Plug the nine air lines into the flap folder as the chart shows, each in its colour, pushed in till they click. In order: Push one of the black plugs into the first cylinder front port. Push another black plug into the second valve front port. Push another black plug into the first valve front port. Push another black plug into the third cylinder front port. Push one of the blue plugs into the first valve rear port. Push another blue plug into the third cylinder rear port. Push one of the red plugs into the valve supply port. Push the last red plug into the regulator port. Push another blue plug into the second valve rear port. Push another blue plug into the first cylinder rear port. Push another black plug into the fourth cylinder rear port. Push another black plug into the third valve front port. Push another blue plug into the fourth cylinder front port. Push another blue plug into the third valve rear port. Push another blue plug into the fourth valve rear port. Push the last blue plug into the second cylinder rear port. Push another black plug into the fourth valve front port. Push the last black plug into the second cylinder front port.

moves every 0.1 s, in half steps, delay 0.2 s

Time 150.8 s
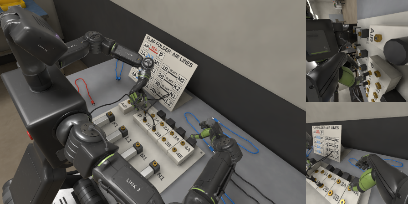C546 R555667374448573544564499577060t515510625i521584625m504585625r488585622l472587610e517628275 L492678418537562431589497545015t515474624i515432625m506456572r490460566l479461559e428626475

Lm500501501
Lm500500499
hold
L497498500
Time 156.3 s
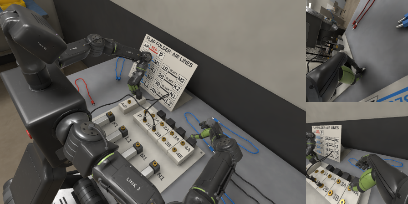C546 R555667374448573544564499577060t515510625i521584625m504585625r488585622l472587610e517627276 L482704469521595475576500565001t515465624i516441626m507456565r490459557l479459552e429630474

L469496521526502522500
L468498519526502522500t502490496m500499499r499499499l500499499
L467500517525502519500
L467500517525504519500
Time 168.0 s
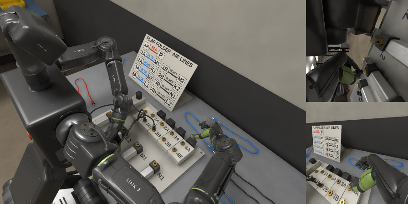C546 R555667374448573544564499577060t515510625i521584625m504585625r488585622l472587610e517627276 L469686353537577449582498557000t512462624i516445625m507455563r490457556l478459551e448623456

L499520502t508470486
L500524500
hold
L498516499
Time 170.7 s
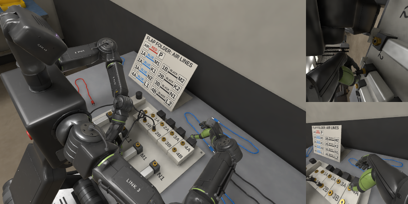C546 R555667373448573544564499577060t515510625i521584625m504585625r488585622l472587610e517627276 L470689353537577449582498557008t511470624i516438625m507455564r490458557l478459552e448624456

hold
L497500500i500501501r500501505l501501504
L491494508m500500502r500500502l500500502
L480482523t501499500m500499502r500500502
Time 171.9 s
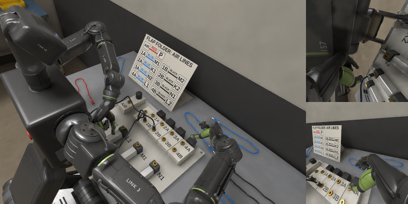C546 R555667374448573544564499577060t515510625i521584625m504585625r488585622l472587610e517627276 L460663367538577449582498557013t515473624i516434626m506456574r490459566l479461559e433608470

hold
hold
hold
hold
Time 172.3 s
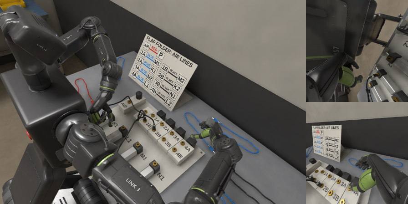C546 R555667374448573544564499577060t515510625i521584625m504585625r488585622l472587610e517627276 L459659369538577449582498557013t515473624i516434626m506456574r490459566l479461559e431606471

L493494525501488508500t500501500i500501499
L491488551501476516500t500496499i500506498
L491488561501472518500t500498500i499502500
L490490560500472520500t500494499i500506499m500500499r500500499
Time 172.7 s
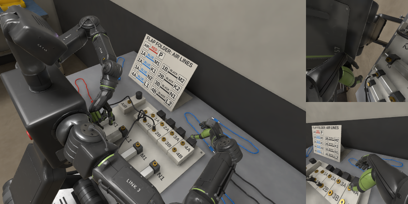C546 R555667373448573544564499577060t515510625i521584625m504585625r488585622l472587610e517627276 L459658372537579452578501562012t515473624i516435625m506456574r490459566l479461559e429606472

L492490560500472520500t501488497i502512497m500500497r500500497l500500498
L494488558500472520500t500502500i500499500m500500501r500501500l500500501
L492490557500472520500t500504501i499494501r500500501l500500501
L491492558501472518500m500500502r500500502
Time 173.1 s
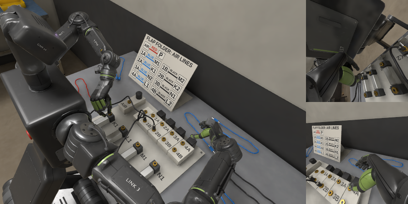C546 R555667374448573544564499577060t515510625i521584625m504585625r488585622l472587610e517627276 L457656386535584459562512577000t516464622i517444623m506456572r490459564l479461558e415605480

L490492560500472520500i499496501
L491490561498472519500t500501501
L494490561498472519500
L494492561498472519500
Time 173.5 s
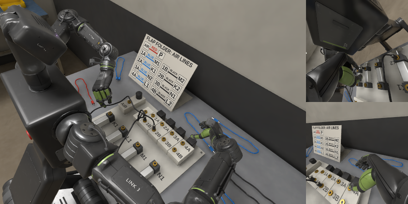C546 R555667374448573544564499577060t515510625i521584625m504585625r488585622l472587610e517627276 L455655399530589465542520588009t515470624i515436625m506456574r490460566l478461560e401605485

L492496560497474520500
L491496561497474520500
L491498561497472520500
L490498563495472519500
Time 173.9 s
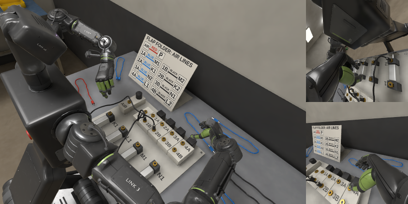C546 R555667374448573544564499577060t515510625i521584625m504585625r488585622l472587610e517627276 L454653414522593469516528595010t515471625i515436625m506456574r490460566l478461560e386606487

L490500563495472519500
L490502563495472519500
L489502564495472519500
L489502564495474519500
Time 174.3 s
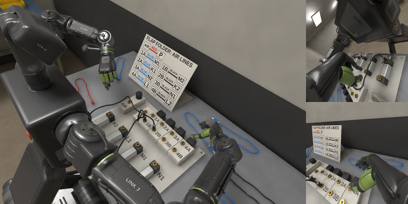C546 R555667374448573544564499577060t515510625i521584625m504585625r488585622l472587610e517627276 L452654426515594469494532595010t515471625i515436625m506456574r490460566l478461560e378607487

L490504563495474519500
L490506563494472518500
L489508564494472518500e474502495
L489510564493472520500
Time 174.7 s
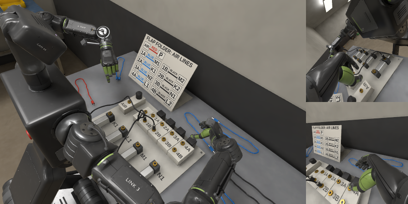C546 R555667374448573544564499577060t515510625i521584625m504585625r488585622l472587610e517627276 L450655440508594468470533590010t515471625i515436625m506456574r490460566l478461560e370609486

L489512564493472520500
L487514563492472517500
L489516564492472517500
L491518564492472517500
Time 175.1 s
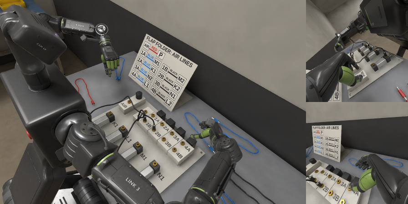C546 R555667374448573544564499577060t515510625i521584625m504585625r488585622l472587610e517627276 L448657455502593463447532579010t515471625i515436625m506456574r490460566l478461560e364611485

L493520562492472517500
L491520561492472517500
L491522561492472517500
L492526560492472517500
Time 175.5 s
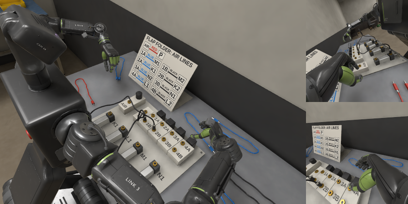C546 R555667374448573544564499577060t515510625i521584625m504585625r488585622l472587610e517627276 L446662468499590457428529563010t515471625i515436625m506456574r490460566l478461560e362613484

L494528561491472516500
L495528559492472514500
L495530559492470514500
L496532558492470514500e516502505
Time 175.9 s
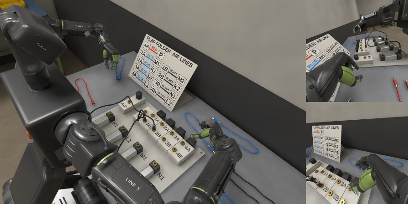C546 R555667374448573544564499577060t515510625i521584625m504585625r488585622l472587610e517627276 L445667482498587450413523544010t515471625i515436625m506456574r490460566l478461560e362615485

L498534559492470514500
L498536559492470514500
L499540557490470513500
L500540556490470513500
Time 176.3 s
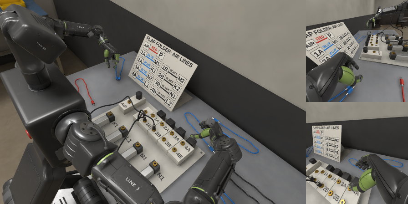C546 R555667374448573544564499577060t515510625i521584625m504585625r488585622l472587610e517627276 L444675495501583444403515521010t515471625i515436625m506456574r490460566l478461560e366616486

L500540556490470513500
L500540556492470511500
L500540556492470511500
L500540553493470510500
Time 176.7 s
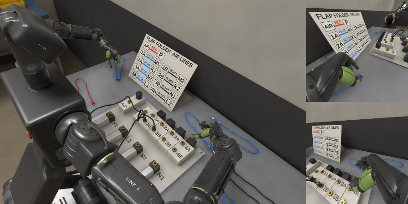C546 R555667374448573544564499577060t515510625i521584625m504585625r488585622l472587610e517627276 L445684507506578438400506498010t515471625i515436625m506456574r490460566l478461560e372620487

L501540536495480506500
L499540514
L499538502502498501500
L498536499
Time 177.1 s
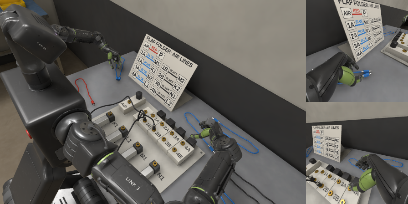C546 R555667374448573544564499577060t515510625i521584625m504585625r488585622l472587610e517627276 L445693517513575436402500480010t515471625i515436625m506456574r490460566l478461560e379627488

L498520499
L500506497
hold
hold
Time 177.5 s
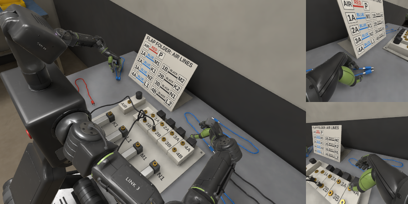C546 R555667374448573544564499577060t515510625i521584625m504585625r488585622l472587610e517627276 L445699517513576436402500480010t515471625i515436625m506456574r490460566l478461560e382631487

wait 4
L500496497
hold
hold
hold
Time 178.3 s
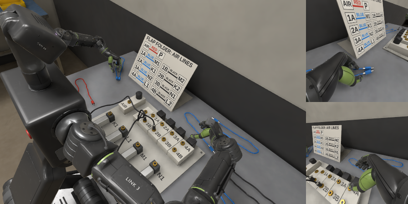C546 R555667374448573544564499577060t515510625i521584625m504585625r488585622l472587610e517627276 L446699517513576436402500480010t515471625i515436625m506456574r490460566l478461560e381631487

L494510501
L492520501500498500500
L494522501
L496516499
L499510494
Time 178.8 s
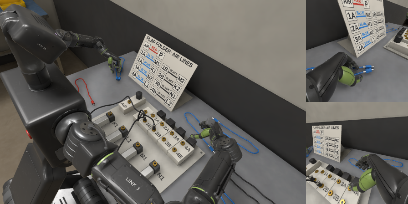C546 R555667374448573544564499577060t515510625i521584625m504585625r488585622l472587610e517627276 L445702517513576436402499479010t515471625i515436625m506456574r490460566l478461560e382633487

L504504488
L507500480
L509498479
L507498478
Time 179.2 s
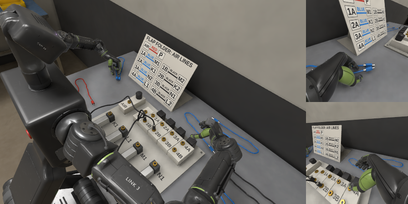C546 R555667374448573544564499577060t515510625i521584625m504585625r488585622l472587610e517627276 L445705516513576436402499479010t515471625i515436625m506456574r490460566l478461560e382634487

L504498478
L501498478
L501498478
L504498478
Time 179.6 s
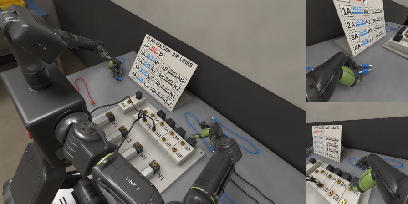C546 R555667374448573544564499577060t515510625i521584625m504585625r488585622l472587610e517627276 L447705511513576436402499479010t515471625i515436625m506456574r490460566l479461560e379632487

L502498481
L500498487
hold
hold
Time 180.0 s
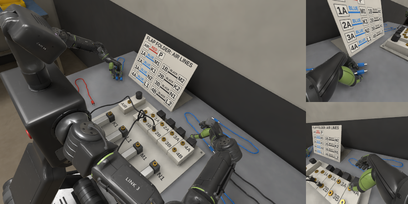C546 R555667374448573544564499577060t515510625i521584625m504585625r488585622l472587610e517627276 L448705507513576437402499479010t515471625i515436625m506456574r490460566l478461560e376630487

hold
L500498497
L499500494t500494500i501505500
hold
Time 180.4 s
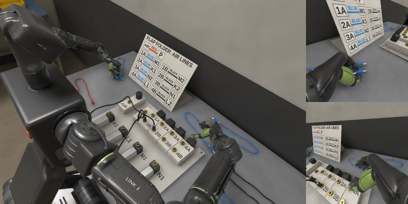C546 R555667374448573544564499577060t515510625i521584625m504585625r488585622l472587610e517627276 L448705506513576436402499479010t515471625i515436625m506456574r490460566l478461560e375630487

Lt500494500
Lt499494500i500505500
Lt500493498i501506498
Lt501482493i503517493m500500497r500500498l500500498
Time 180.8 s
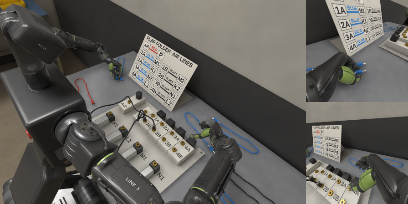C546 R555667374448573544564499577060t515510625i521584625m504585625r488585622l472587610e517627276 L448705506513576436402499479003t516466625i516440626m506456574r490460566l479461560e375630487

Lt502471486i505527486r500500497l501500497
L498498499t502476490i504522490m500500497
Lt500485495i501514495m500500497r500500497l501499497
Lt500487495i502513495m500500497r500500497
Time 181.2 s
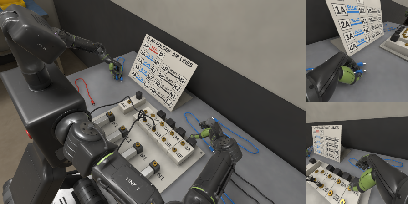C546 R555667374448573544564499577060t515510625i521584625m504585625r488585622l472587610e517627276 L448705506513576436402499479000t516464624i516442625m506456572r490460564l479461558e375630487

Lm500500497l500500498
Lt501486495m500500497r500500497l500500498
hold
Lm500500497r500499497l500499498
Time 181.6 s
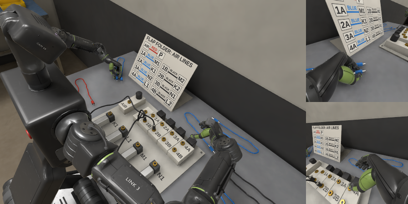C546 R555667374448573544564499577060t515510625i521584625m504585625r488585622l472587610e517627276 L448705506513576436402499479001t515465624i516442625m506456568r490460561l479460555e375630487

hold
L498496499m500500497r500499498l500499498
L498486499
L498474499
L500454500m500499498r500499499l500499499
L502440497501502498500
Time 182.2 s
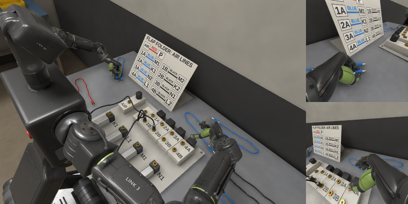C546 R555667374448573544564499577060t515510625i521584625m504585625r488585622l472587610e517627276 L448704506513576436402499479001t516465624i516442625m506456564r490459557l479459552e374629487

L508446483506512495500
L511464468513524490500t501484495i502514495r499499499
L516472462514530488500t501486495i502513495
L518474461515530487500
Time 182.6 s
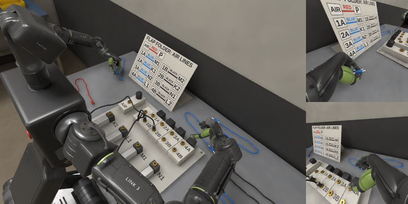C546 R555667374448573544564499577060t515510625i521584625m504585625r488585622l472587610e517627276 L449694505512577438402502482002t516465624i516442625m506455562r490458556l478458551e371624487

L518474461514530485500
L515474461514530485500
L518474461514530485500
L518474461514528485500
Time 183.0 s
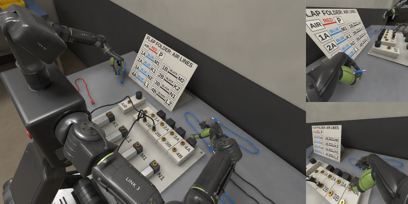C546 R555667374448573544564499577060t515510625i521584625m504585625r488585622l472587610e517627276 L452689497507583445401512505002t516465624i516442625m506455562r490457556l478458551e371622487

L518474461514528485500
L519474462513530483500
L519478462513530483500
L518480461512528484500
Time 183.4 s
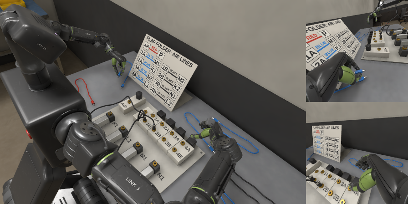C546 R555667374448573544564499577060t515510625i521584625m504585625r488585622l472587610e517627276 L456684489505588453406521529002t516465624i516442625m506455562r490457556l478458551e372620487

L519478462512528484500
L518480463511528483500
L521480463512528481500
L521482463512528481500
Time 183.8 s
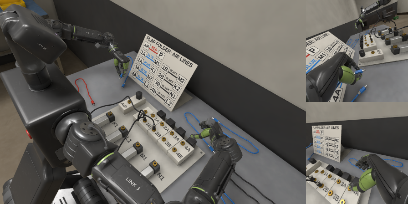C546 R555667374448573544564499577060t515510625i521584625m504585625r488585622l472587610e517627276 L461679481507592460418528551002t516465624i516442625m506455562r490457556l478458551e375619488

L521484463512530481500
L520486460509528482500
L522486461509528482500
L524488463510528480500
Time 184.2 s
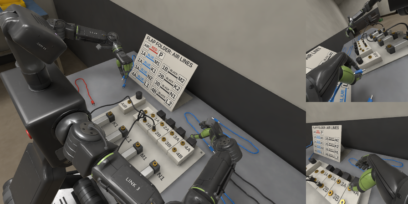C546 R555667374448573544564499577060t515510625i521584625m504585625r488585622l472587610e517627276 L466676473512594467436533570002t516465624i516442625m506455562r490457556l478458551e379619488

L524490463510528480500
L523490460509528479500
L524490463509528479500
L524494463507528480500
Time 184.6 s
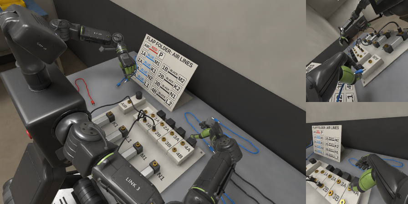C546 R555667374448573544564499577060t515510625i521584625m504585625r488585622l472587610e517627276 L472674465518594470457535584002t517465624i516441625m506455562r490457556l478458551e385619488

L524494463506528479500
L524496463506528479500
Re502502501 L524496465507528478500e539500495
L524498465507528478500
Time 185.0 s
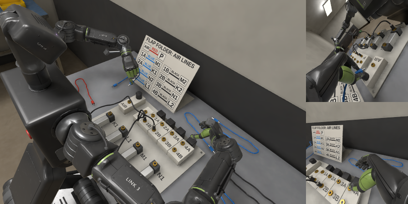C546 R555667374448573544564499577060t515510625i521584625m504585625r488585622l472587610e517627276 L478672456527592471482535592002t517465624i516442625m506455562r490457556l478458551e392621488

L525500464504528478500t497486495
L524500463504528478500
L522502464504528478500
L522504464504526478500
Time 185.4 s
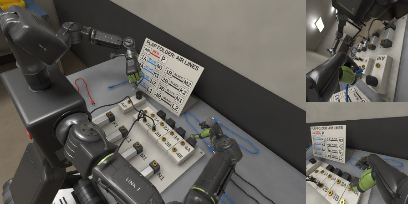C546 R555667374448573544564499577060t515510625i521584625m504585625r488585622l472587610e517627276 L484672449535588468507531595002t518465624i516441625m506455562r490457556l478458551e400622487

L522506464504528478500
L524506465503528477500
L523508467503528477500
L521508466503528477500t498485495i503516495
